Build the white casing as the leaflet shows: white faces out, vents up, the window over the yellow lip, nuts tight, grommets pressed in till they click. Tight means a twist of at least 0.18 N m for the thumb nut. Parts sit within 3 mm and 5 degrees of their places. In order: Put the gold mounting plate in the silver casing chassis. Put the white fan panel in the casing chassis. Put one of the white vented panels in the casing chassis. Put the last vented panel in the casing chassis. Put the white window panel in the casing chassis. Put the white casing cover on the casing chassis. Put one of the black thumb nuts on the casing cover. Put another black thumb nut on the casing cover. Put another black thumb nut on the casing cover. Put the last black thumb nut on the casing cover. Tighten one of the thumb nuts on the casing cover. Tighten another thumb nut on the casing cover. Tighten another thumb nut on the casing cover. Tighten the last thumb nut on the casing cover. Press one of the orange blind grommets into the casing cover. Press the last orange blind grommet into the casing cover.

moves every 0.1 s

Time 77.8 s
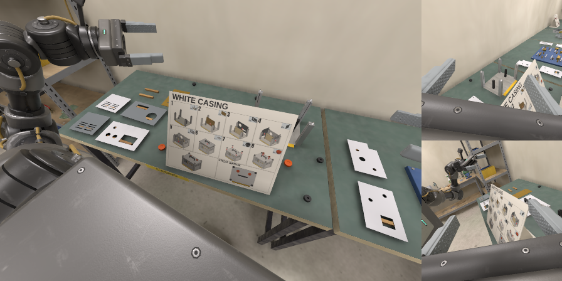C551 R582552296417507556556514582110e647585206 L465541363594510531528525407110e375586320

hold
R500498500 L500498500
R500493500e500493500 L500493500e500493500
R500486500e500486500 L500486500e500486500
R500480499e500480500 L500479499e500480500
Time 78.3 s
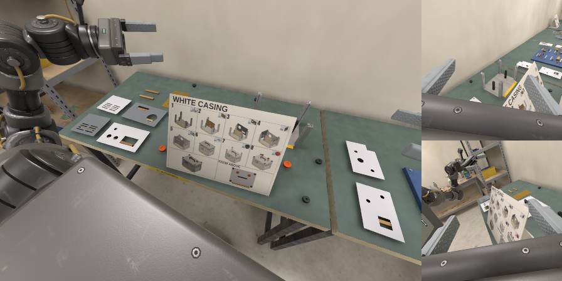C551 R582552296417507556556514582110e647585206 L465540363594510531528525407110e375586320

R500475499e501477501 L500475499e499475501
R500473500e501476502 L500473499e499474501
R500474500e501476502 L500475500e499475501
R499479500e500479500 L500479500e500479500
R500479500e500479500 L500479500e500479500
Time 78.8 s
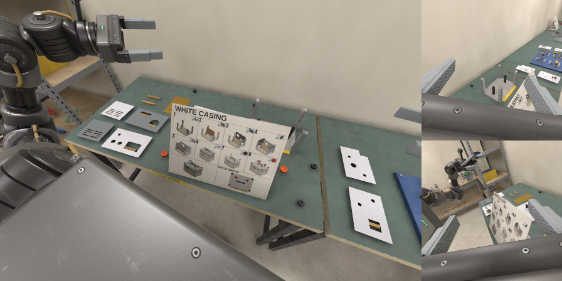C551 R582550296417507556556514582110e647585207 L465539363594510531528525407110e375585320

R500480500e499480499 L500480500e500480499
R500478500e500478500 L500478500e500478500
R500479500e500479499 L500479500e501480500
R500478500e500478500 L500478500e500478500
R500478499e500478500 L500478500e500478500
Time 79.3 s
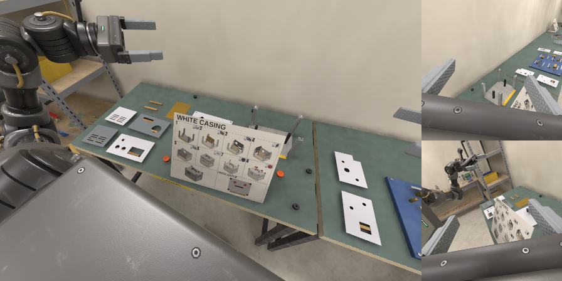C551 R582550296417507556556514582110e647585206 L465539363594510531528525407110e375585320

R500478499e500479500 L500478500e500478500
R500478500e500478500 L500479500e500479500
R500481500e500480499 L500481500e501481499
R500484500e499481497 L500484500e502485498
R500491500e499488497 L500490500e502491498
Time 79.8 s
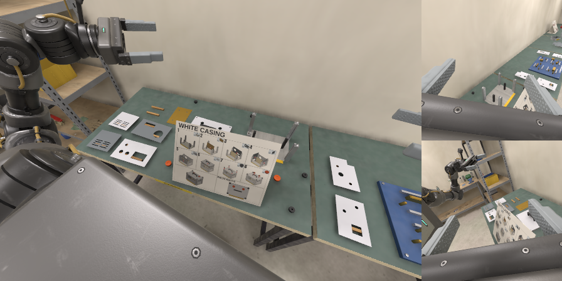C551 R582552296417507556556514582110e647586206 L465540363594510531528525407110e375586320

hold
hold
hold
L500499500
hold
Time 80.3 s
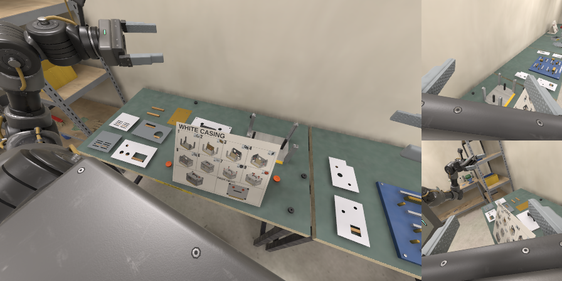C551 R582552296417507556556514582110e647585206 L465541363594510531528525407110e375586320

B500500501
B503500507
B509500519
B516500534
R500501504 L499501503 B522501548
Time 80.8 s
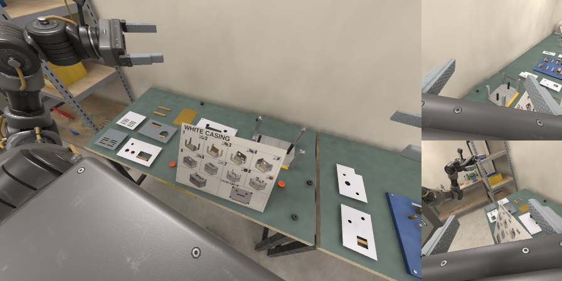C551 R582552296417507556556514582110e646585203 L465540363594510532528525407110e376586322

R499501505 L499502504 B526501559
B530502567
R498499501 L498500500 B533502573
B535503578
B536503578
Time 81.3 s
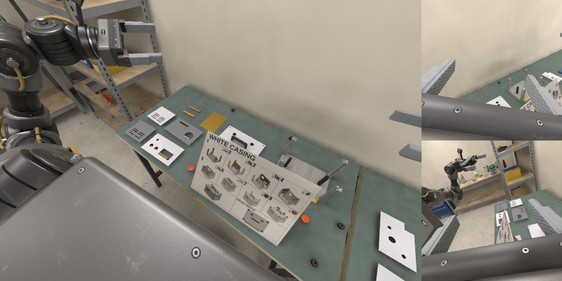C551 R582552297417507556556514582110e645585200 L465540363594510531528525407110e377586322

B535503575
B532502568
B529502562
L499499497 B524501553
B519501541
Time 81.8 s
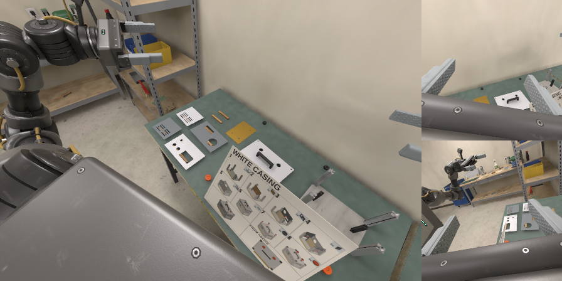C551 R582552296417507556556514582110e646585203 L465541363594510531528525407110e376586320

B512501527
R501500497 L501499498 B506500514
L502499498 B502500499
R501499496 B501500484
B501500471
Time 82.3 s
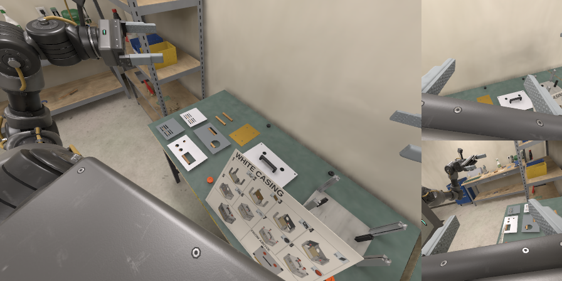C551 R582552296417507556556514582110e647585208 L465541363594510531528525407110e375586319

R502500499 L503500501 B502500458
B503500447
B504500436
R502500499 B505500429
L501499498 B505500424
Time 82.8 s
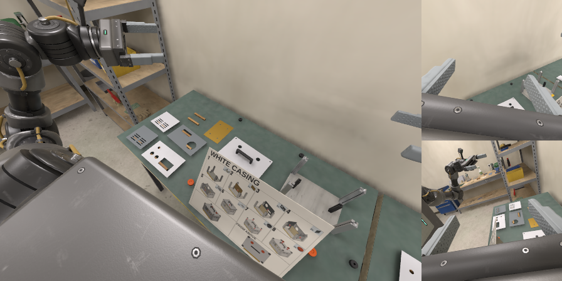C551 R582552296417507556556514582110e647585209 L466541363594510531528525407110e373586316

B505500421
B505500420
L500499500 B505500421
B505500426
B505500433
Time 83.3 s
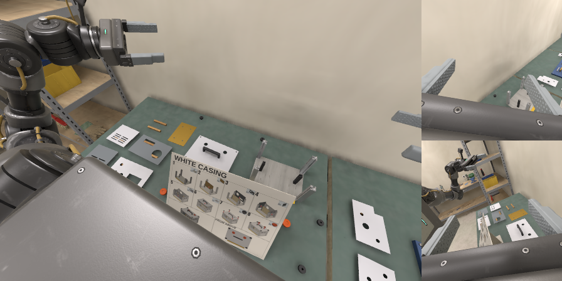C551 R582552296417507556556514582110e647585209 L466541363594510531528525407110e373586317

B504500441
B503500452
L498500499 B502500464
R498499500 B502500477
hold
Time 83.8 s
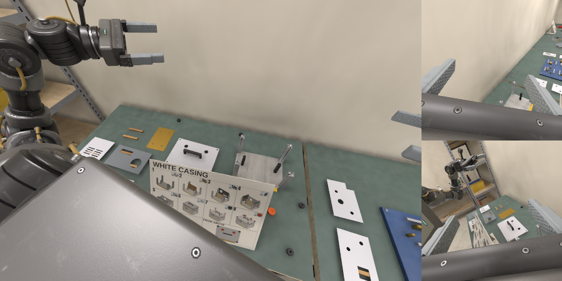C551 R582552296417507556556514582110e647585206 L466541363594510531528525407110e375586320

R498500501 L497500500
R498500501
hold
hold
L501500500
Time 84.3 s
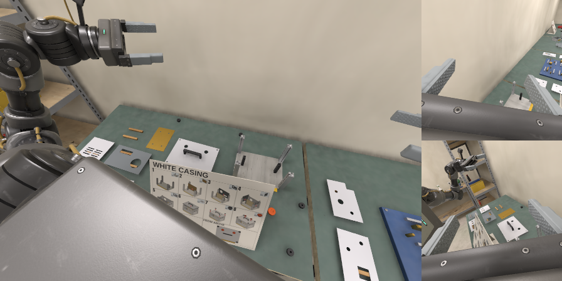C551 R582552296417507556556514582110e647585206 L465541363594510531528525407110e375586320

L501500500
hold
hold
hold
R500500500
hold
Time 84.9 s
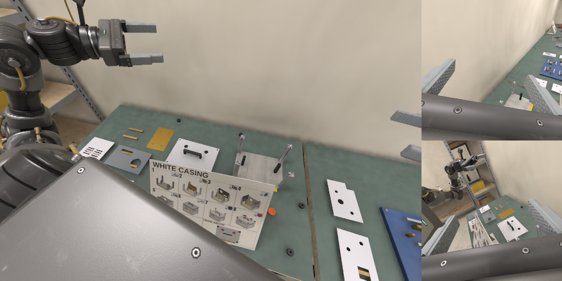C551 R582552296417507556556514582110e647585206 L465541363594510531528525407110e375586320

Le507505506
Le513508511
L500501501499500500500e514506512
L501510506495498504500e500495503
L501522511489496508500e486483494
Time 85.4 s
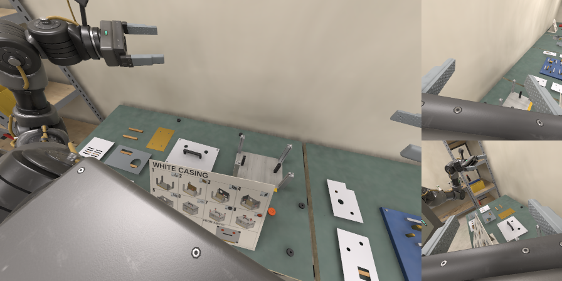C551 R582552296417507556556514582110e647585206 L466543364593515532529522407110e379587323

L502537517481494513500e476467490
L501548522475492516500e477455494
L498558526473490517500
L494564529474488517500
L488566530476487516500e493461502
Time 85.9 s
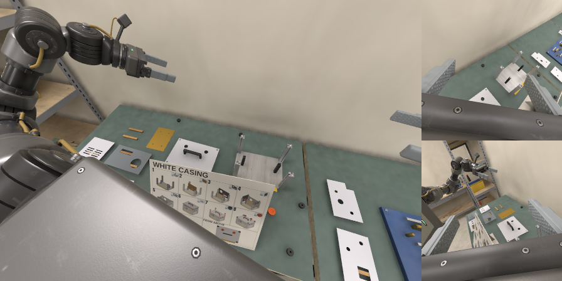C551 R582552296417507556556514582110e647585206 L465570377579552532542491410110e370568321

L483565529480487514500e499474505
L479564526483486512500e504492507
L477564524486485511500e508507509
L475565521488484512500e509515508
L474565518490484512500e510518508
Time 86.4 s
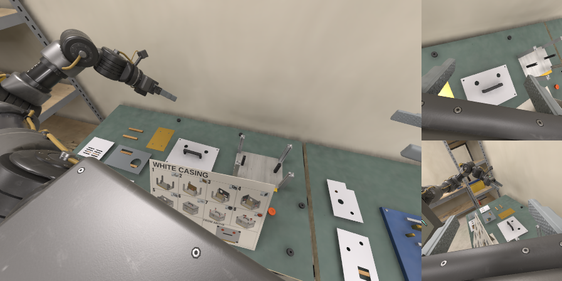C551 R582552296417507556556514582110e647585206 L454602389558575532566480427110e372564324

L473565514492482513500e508521504
L472566511494482514500e508522503
L471565508494482514500
L471565507494483513500
L471566506493484512500
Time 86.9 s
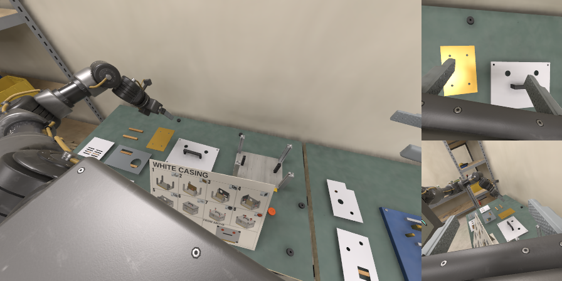C551 R582552296417507556556514582110e647585206 L439635394530589535587489452110e376575326

L472566505492486511500
L473564503491487510500
L474562502491488510500
L478552501492490508500
L484540501494492506500
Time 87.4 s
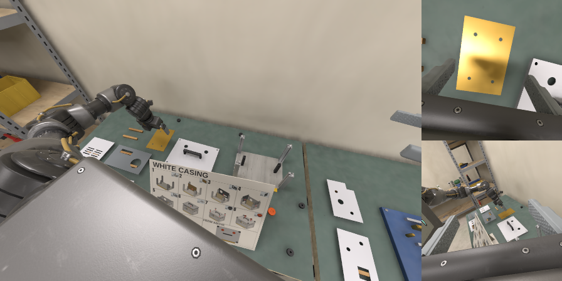C551 R582552296417507556556514582110e647585206 L426665395509596525596498472110e384588329

L491523500497495504500
hold
hold
hold
hold
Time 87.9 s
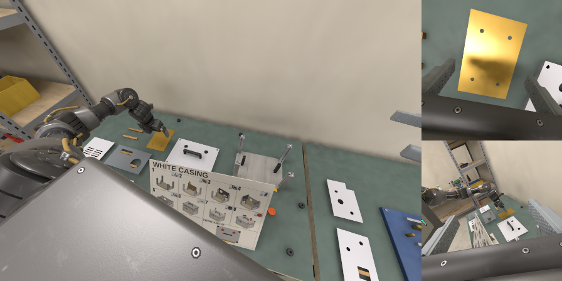C551 R582552296417507556556514582110e647585206 L425669395506597523597500475110e387590330

L499510502499500499500
L498520504498501498500
L498525505497501497500
L498524505497500498500
L499519502498500499500
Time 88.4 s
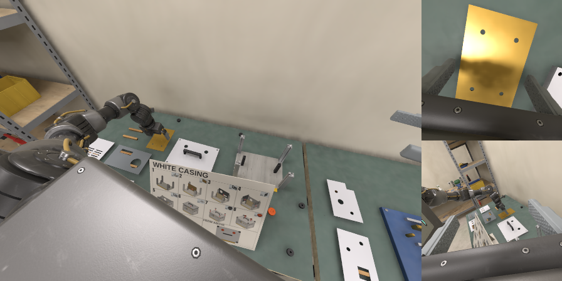C551 R582552296417507556556514582110e647585206 L424679397509598519597496474110e391594331

L500514500
L500508500
L501505500
hold
L501500499
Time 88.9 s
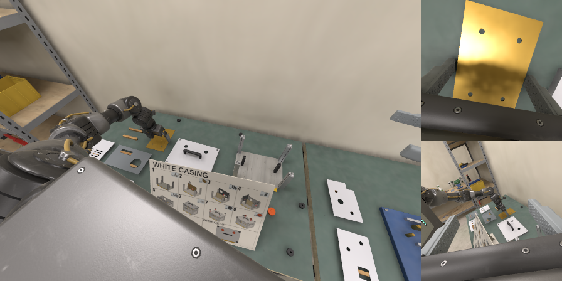C551 R582552296417507556556514582110e647585206 L424682397509598519596496474110e393596331

L502500499
hold
L502500499
L502500499
L502501499
